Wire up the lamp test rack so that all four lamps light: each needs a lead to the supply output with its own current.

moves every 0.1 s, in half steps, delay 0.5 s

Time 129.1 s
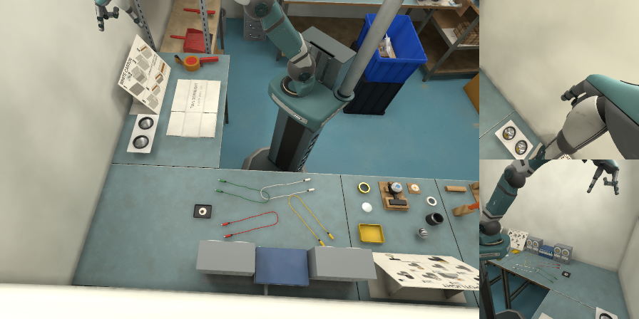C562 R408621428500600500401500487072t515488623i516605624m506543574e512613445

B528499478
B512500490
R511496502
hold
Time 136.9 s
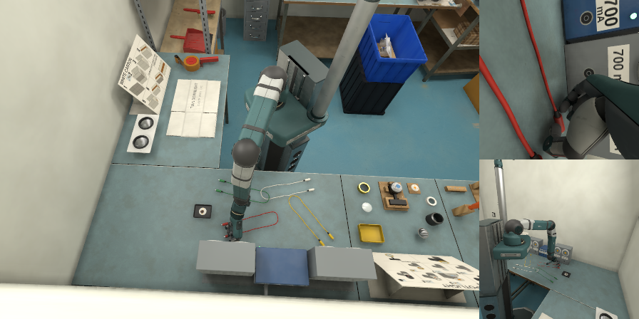C562 R487818308445581480533500406011t517528606i517566607m506543574e506685352

Rt500503500
Rt501499500i500500501
Rt501504497i501496497m500500499
R498502503t502510494i502490494m500500497
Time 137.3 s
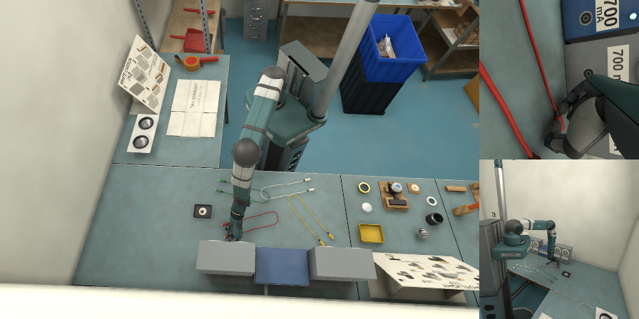C562 R487817308445581480533500406004t517533606i518561607m506543574e506685352

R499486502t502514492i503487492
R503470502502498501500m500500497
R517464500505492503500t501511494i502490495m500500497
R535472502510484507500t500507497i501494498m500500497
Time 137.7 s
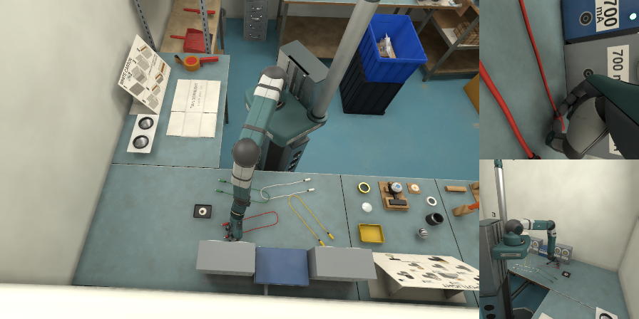C562 R487817308445581480533500406002t517534606i518558608m506543574e506685352

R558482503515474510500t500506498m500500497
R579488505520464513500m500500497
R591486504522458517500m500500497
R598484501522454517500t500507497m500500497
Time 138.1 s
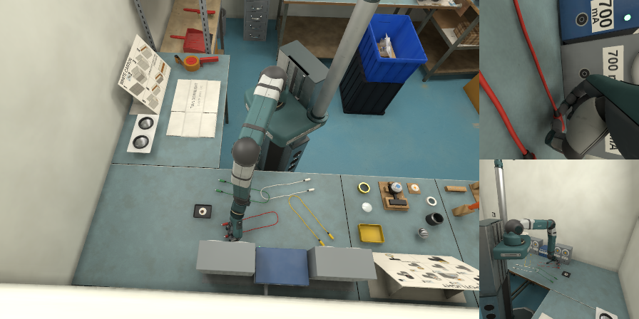C562 R487815308445581481534500406001t518534606i519558607m506543571e506682352

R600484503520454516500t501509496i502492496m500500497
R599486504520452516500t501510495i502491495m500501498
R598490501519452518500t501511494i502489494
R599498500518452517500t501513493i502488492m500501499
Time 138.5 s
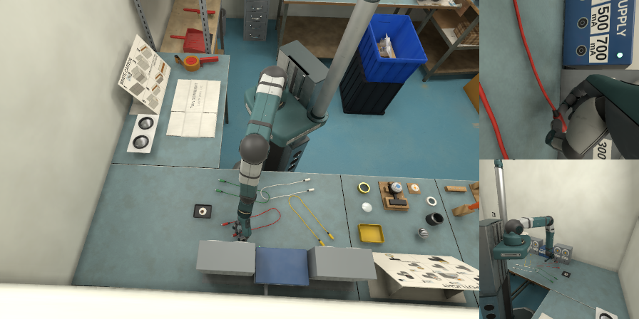C562 R499810309442579479550513414001t518534606i518557607m506543567e514674350

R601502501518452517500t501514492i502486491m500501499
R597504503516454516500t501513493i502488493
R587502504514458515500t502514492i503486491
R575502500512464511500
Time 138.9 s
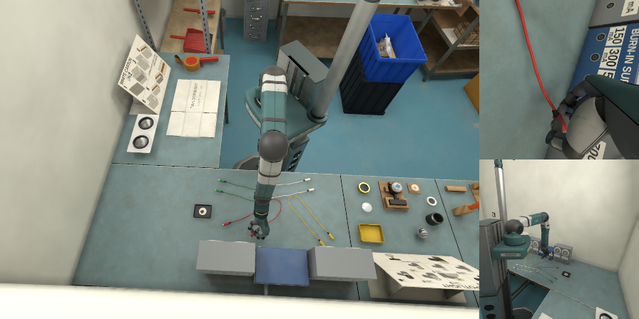C562 R519807309441575470572533439001t518535606i519558608m506544564e528668349

R558502493510472510500t502512493i503488492
R543504483507480507500t501509496i502491495
R526502472505490503500t500505498i501494497m500500499
R515502464502496501500
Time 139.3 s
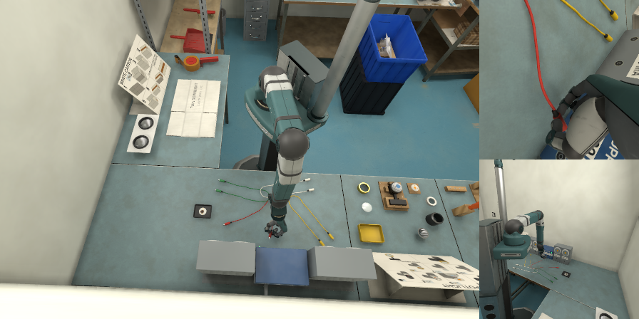C562 R539807309444572459583549473001t517535606i519557608m506545563e542666350

R506502463
R503502468
R501500481500502500500
hold
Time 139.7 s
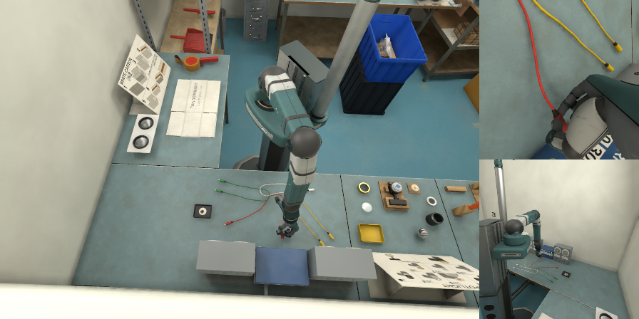C562 R552807307449571452583556495001t518535606i518557607m506545563e551666351

hold
hold
R500500500
R498502496509504501500
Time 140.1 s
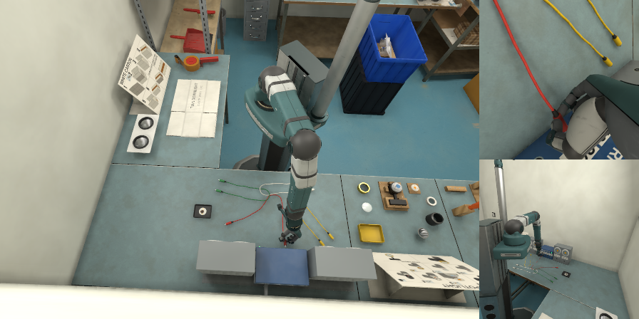C562 R554808299449571452582557497001t517535606i518557608m506545562e551669351

R496502492525510502500
R495502489532512503500
R496500488521508502500t501506497i502493496m500500501
R497500491t501505497i501494496
R498500492
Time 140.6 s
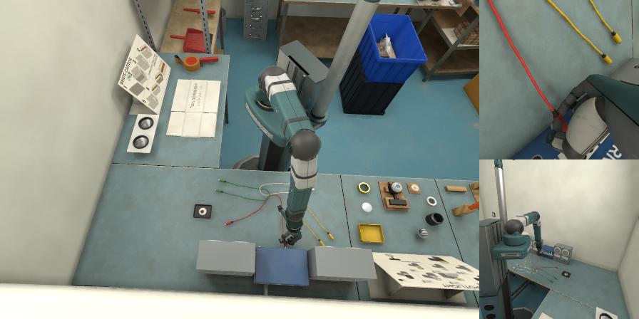C562 R554808298449571452582557496001t517535606i518557608m506545562e551669351

R498498492
hold
Rt500507497i501493496
Rt500509496i502491495
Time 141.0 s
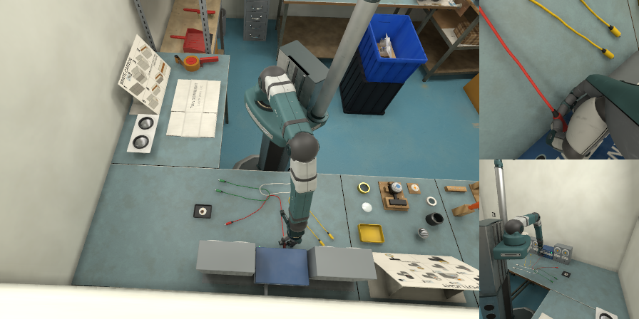C562 R553808297445577468581558501001t517535606i519557608m506545562e550672350

Rt500510495i502490494
Rt501513493i502488493
R500498493t502514492i503487492
R501498491
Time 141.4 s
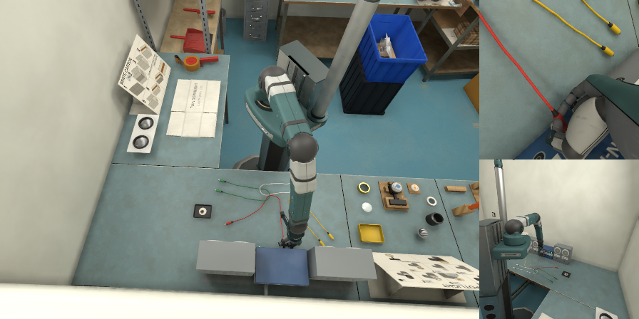C562 R552808296445577469581558501001t518535605i519557607m506545563e550673350

R501500491
R500496486t501514493
R498496484
R500496483
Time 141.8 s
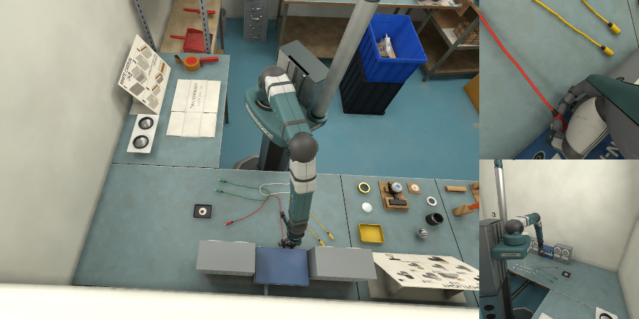C562 R552808295445577469581558500001t518535606i523556607m506545563e550673350

R501496481
R500498483
R500498486
R500496486
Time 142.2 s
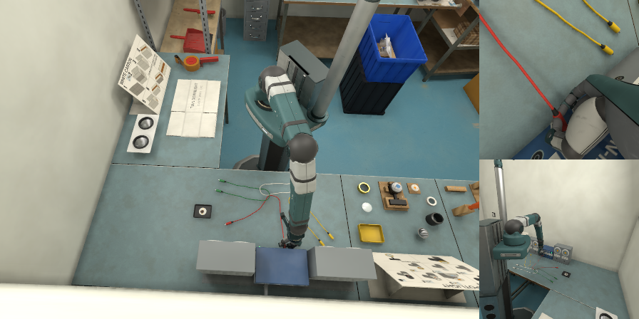C562 R552808295444577469581559501001t519535605i518557607m506545563e550673350

hold
hold
R500496493t500510496i502490495
R501496498t500503499i501497499
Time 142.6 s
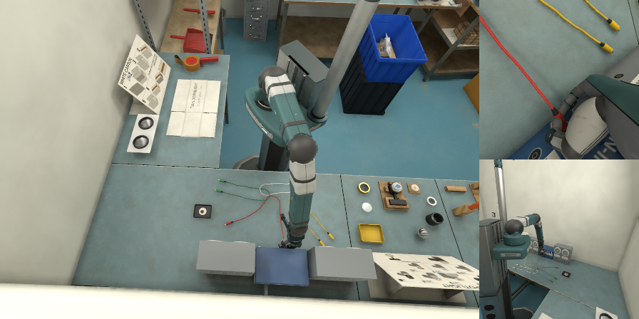C562 R552808293444577469581559501001t519535605i518557607m506545563e549674350

R500496500t500499500i500501500
R500498500500500500500t500496501i499503500
Rt500494501i499506500
R502498501t499492500i499508499m500499505
R505486513500498500500t498496501i499506500m500498507
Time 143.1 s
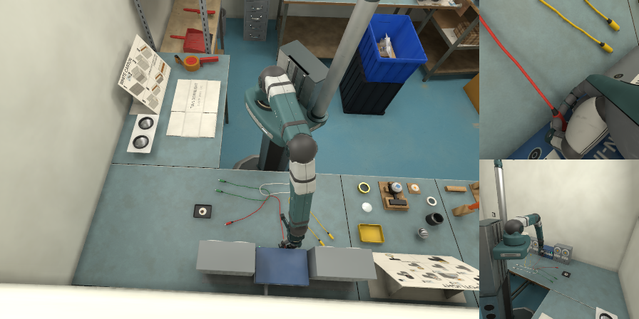C562 R552808293445577469581559501001t519535605i519557608m506545563e549674350

R513472528500496500500t499498500m500499508
R518460541500494500500t499501500m500500506
R513454552498496499500m500500505
R480460554491510496500m500500503
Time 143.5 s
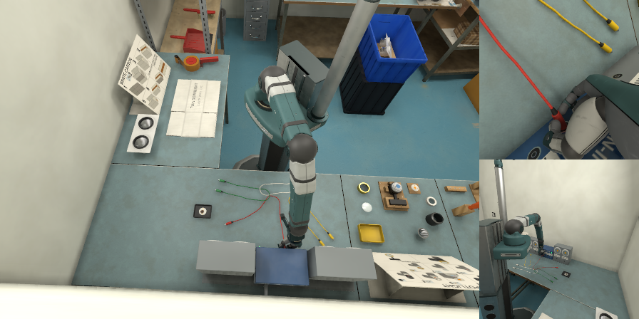C562 R552808293445577469581559501008t519531606i518562608m506545563e549673350

R443472556484526492500
R412490547479540488500i500499500
R399506535474548485500
R393516526471552485500
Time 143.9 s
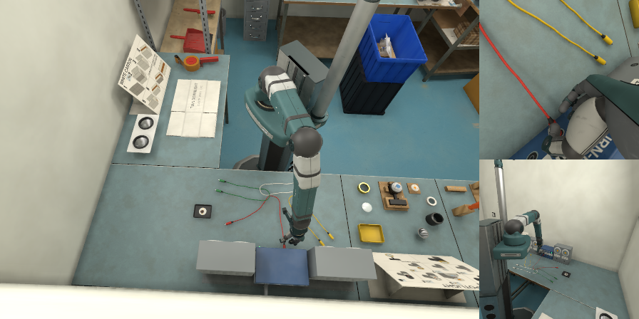C562 R555802300446577466581559503012t518528606i517567608m506543572e551666351

R391516522471552485500
R386516529471552485500
R384516535469552486500
R385516538467550488500
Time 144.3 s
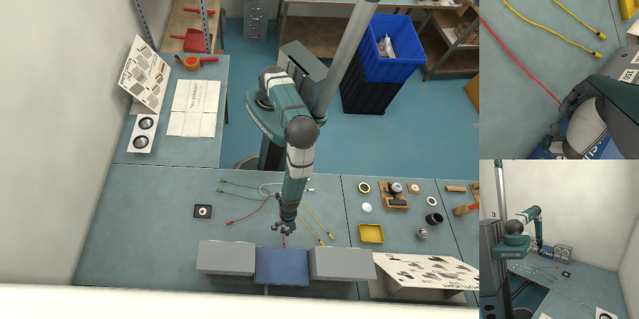C562 R542797311444577468583551478012t518528606i517566608m506543574e546655353

R386516536467550488500
R394516532469546489500
R404514527471540493500
R425510522477530494500
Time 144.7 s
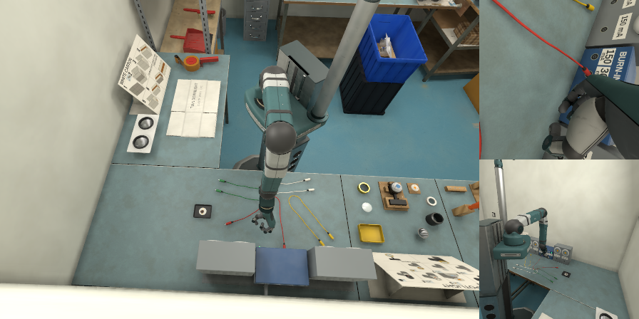C562 R520800317442577474571533438011t518528606i517566608m506543574e530659351

R447508517485522497500
R472504510491512499500
hold
hold
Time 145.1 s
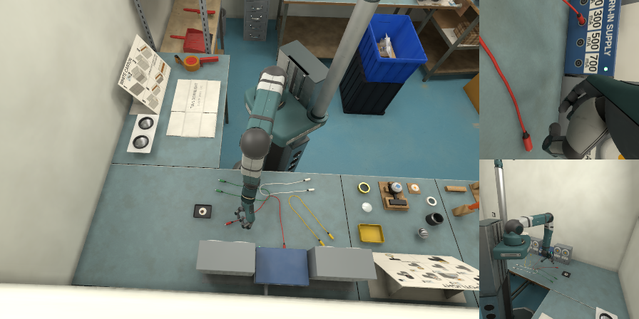C562 R498804324441577478546510412011t518528606i517566608m506543574e513668351

R499502502
R498504499
R497518493
R495534489
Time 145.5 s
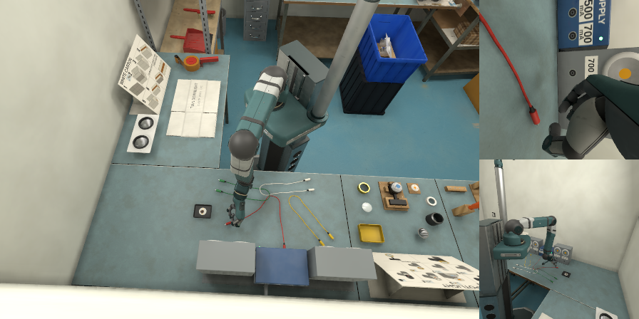C562 R488805326440577478534500406011t518528606i517566608m506543574e504674353

R493540488
R492538490
R496532495
R498526496
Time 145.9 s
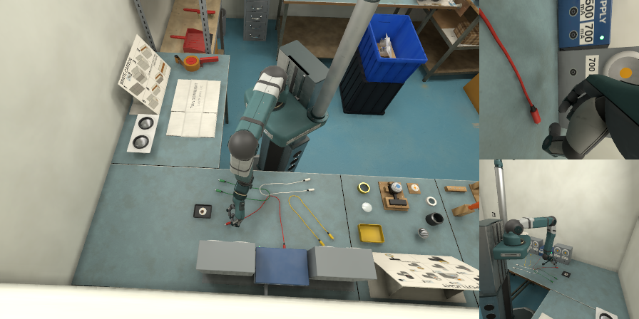C562 R488805326439576478534500406011t518528606i517566608m506543574e503675353

R498522496
R497518498
R498510499
Rt500499501
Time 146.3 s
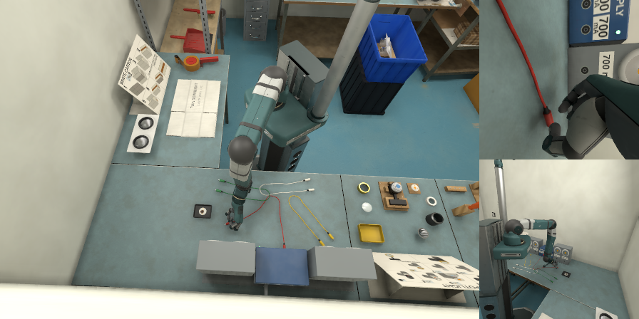C562 R486814324439576478534500406011t518528606i517566608m506543574e503682353

Ri500501501
hold
Rt501504501i500496501
hold
